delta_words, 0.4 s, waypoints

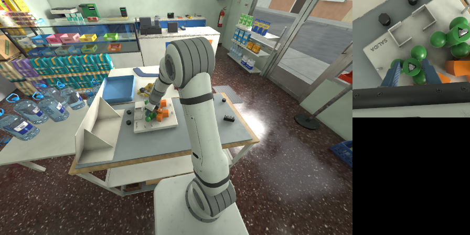R -184 568 560, -41 90 13, 32 1 95, 44. Base. Camera 678, 0 74 67, 100 0 0

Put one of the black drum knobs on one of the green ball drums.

R left 66 up 39 near 11 tipnear 1 ccw 7 tipright 9 open 7 B500500500
